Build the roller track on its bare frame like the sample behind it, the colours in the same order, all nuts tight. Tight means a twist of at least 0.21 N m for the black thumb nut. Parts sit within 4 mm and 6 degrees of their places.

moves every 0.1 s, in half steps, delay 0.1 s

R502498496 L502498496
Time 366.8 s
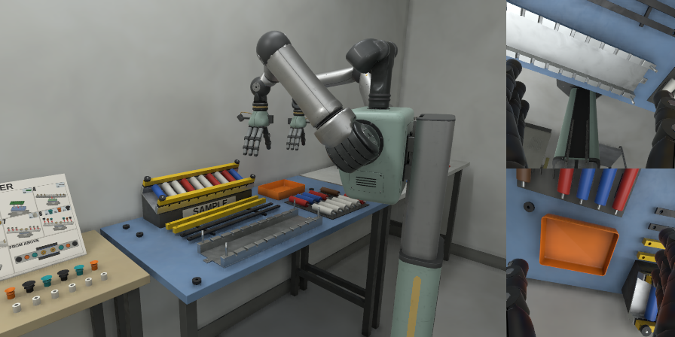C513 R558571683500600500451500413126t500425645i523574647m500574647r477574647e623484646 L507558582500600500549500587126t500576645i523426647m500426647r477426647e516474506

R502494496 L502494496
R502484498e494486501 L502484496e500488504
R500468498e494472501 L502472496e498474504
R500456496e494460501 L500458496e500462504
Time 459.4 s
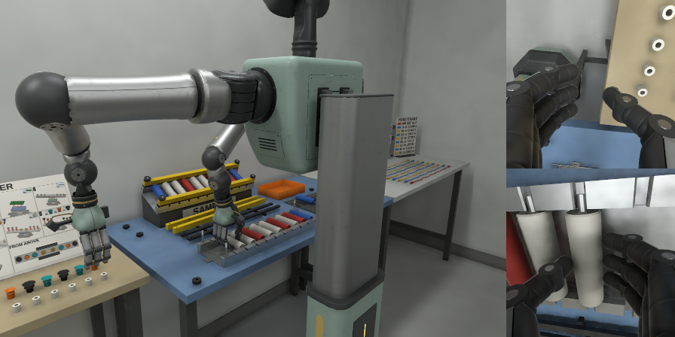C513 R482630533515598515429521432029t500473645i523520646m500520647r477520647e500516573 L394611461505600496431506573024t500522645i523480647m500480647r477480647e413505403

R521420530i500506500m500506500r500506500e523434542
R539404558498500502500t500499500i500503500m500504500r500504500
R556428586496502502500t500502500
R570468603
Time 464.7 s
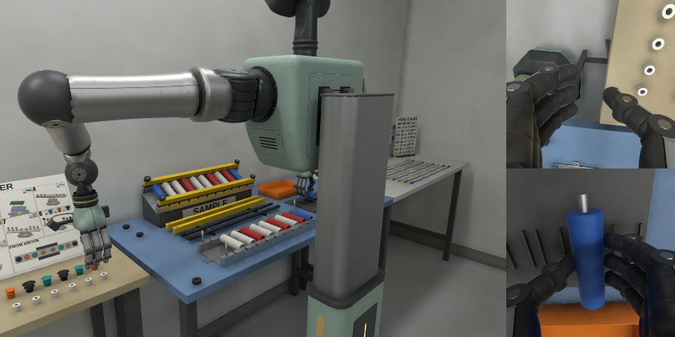C513 R566625661504600504424506435027t500476645i523520647m500520646r477520647e602510611 L395611462505600496431506573024t500522645i523480647m500480647r477480647e413505403

R447440421
R438464412502500496500e496482502
R433486407
R433500407500498498500
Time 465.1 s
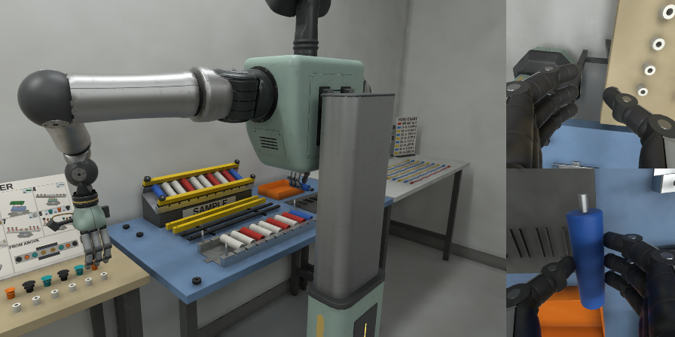C513 R554612643506600506425508435027t500476645i523520647m500520646r477520647e606504610 L395610461505600496431506573024t500522645i523480647m500480647r477480647e413504403

R437504406500498498500
R437502406502500498500
R437500406502500498500e438498521
R435500402500498498500
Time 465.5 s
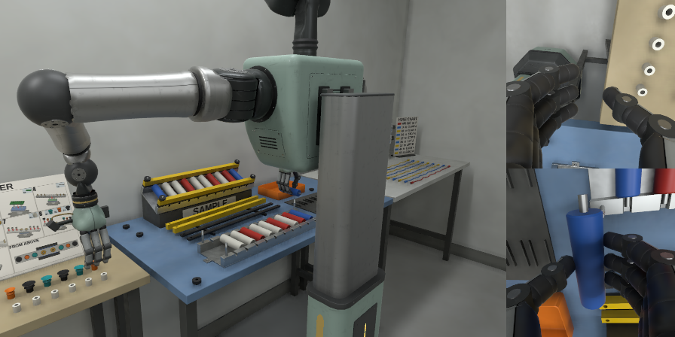C513 R542613626508599507425510435027t500476645i523520647m500520646r477520647e600506612 L394611461505600496431506573024t500522645i523480647m500480647r477480647e413504403

R435498404500498498500
R437498406502498498500
R438498408
R437500406500500498500e386494504
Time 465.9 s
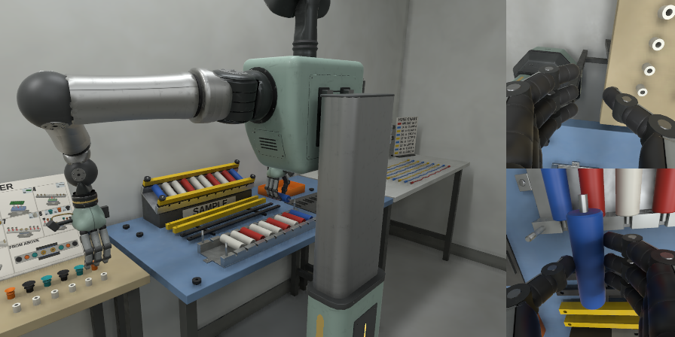C513 R528613605509599508426512434027t500476645i523520647m500520646r477520647e583506615 L394611461505600496431506573024t500522645i523480647m500480647r477480647e413505403

R433498405500500498500e371486496
R433498407502498498500e364484485
R436498408e366486472
R436498408502500498500e373496464
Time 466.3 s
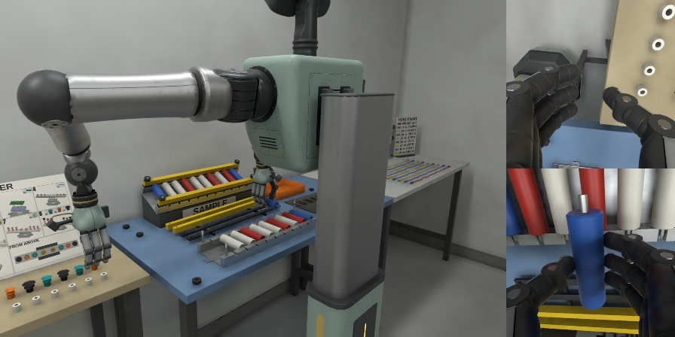C513 R512613582511599510427515433027t500476645i523520647m500520646r477520647e549504612 L394611461505600496431506573024t500522645i523480647m500480647r477480647e413505403

R435496406e374496451 Le496496502
R437496406502500498500e377488441
R440494410e390492434
R440496408502498500500e395488425 Le496502504
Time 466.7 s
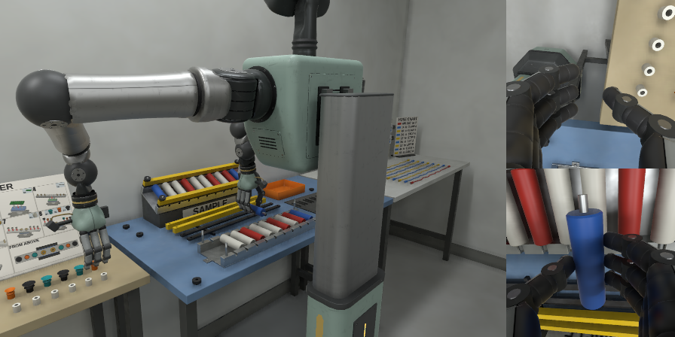C513 R500613564513599511427517434027t500476645i523520647m500520646r477520647e529502604 L394611461505600496431506573024t500522645i523480647m500480647r477480647e413504403

R440498408e402490416
R436502408502498498500
R436512410e425536420
R443534418e437554420
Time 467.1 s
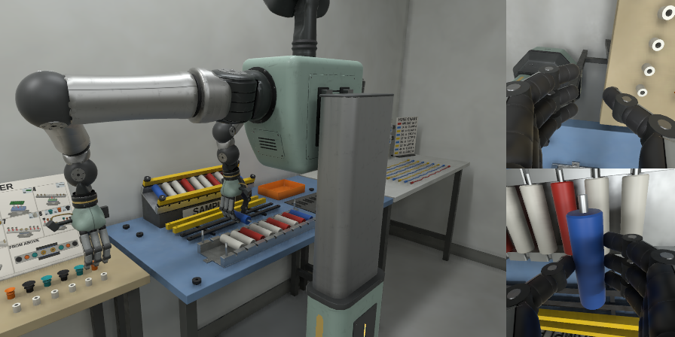C513 R484613542515598513428520433027t500476645i523520647m500520646r477520647e505504582 L394611461505600496431506573024t500522645i523480647m500480647r477480647e413505403

R452556427500498500500
R466558443502498500500
R475544458
R490524479
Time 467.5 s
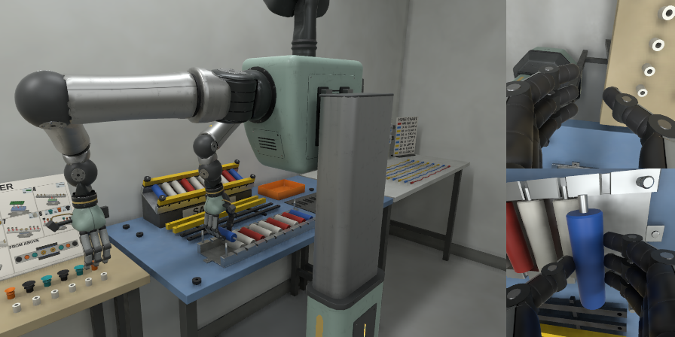C513 R474624527516598514429521433027t500476645i523520647m500520646r477520647e496515567 L394611461505600496431506573024t500522645i523480647m500480647r477480647e413505403

R499506494
hold
hold
hold
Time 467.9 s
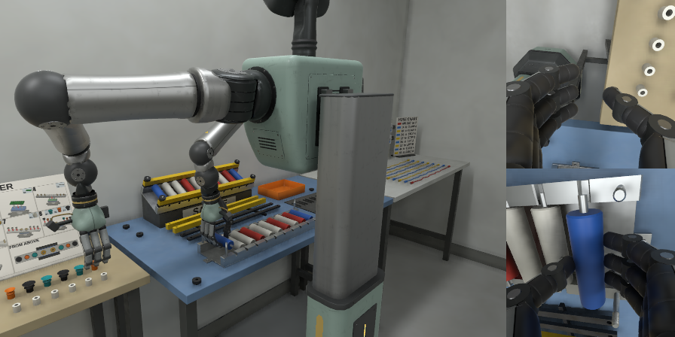C513 R473626526515598514429521433027t500476645i523520647m500520646r477520647e496515566 L394611461505600496431506573024t500522645i523480647m500480647r477480647e413505403

hold
R504498500
R506498499
hold
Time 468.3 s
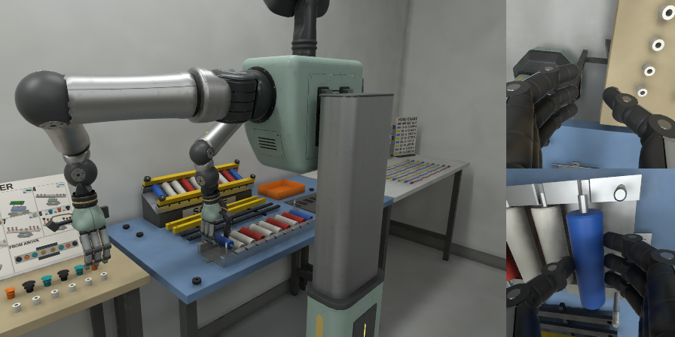C513 R473626526515598514429521433027t500476645i523520647m500520646r477520647e496515566 L394611461505600496431506573024t500522645i523480647m500480647r477480647e413505403

hold
hold
R506500499
R508506501500502500500
R508518501
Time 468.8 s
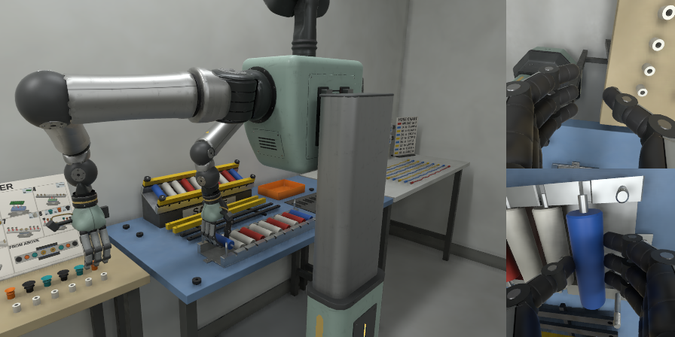C513 R474626526515598514429521433027t500476645i523520647m500520646r477520647e496516566 L394611461505600496431506573024t500522645i523480647m500480647r477480647e413505403

R506526501t500509497i500494498m500496499r500494498
R504526500t500503499i500498499m500499499r500498499
R502520498t500499500i500501500m500501500r500501500
R500510498
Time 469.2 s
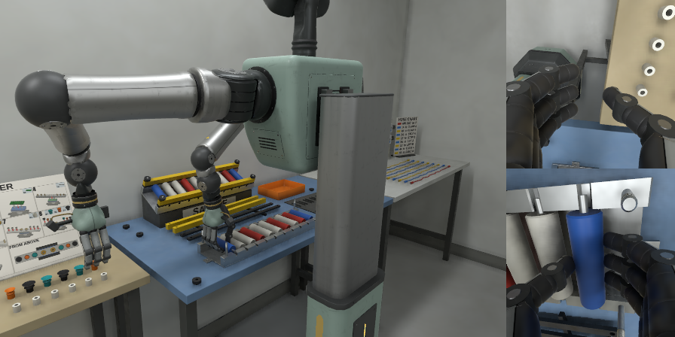C513 R474632526515598514429521433028t500475645i523521647m500521646r477521647e496520565 L394611461505600496431506573024t500522645i523480647m500480647r477480647e413505403

R500500498t500499500i500501500m500501500r500501500
R500488498i500501500m500501500r500501500
R498472496t500498500i500503500m500503500r500503500
R495452494t500496500i500504500m500504500r500504500
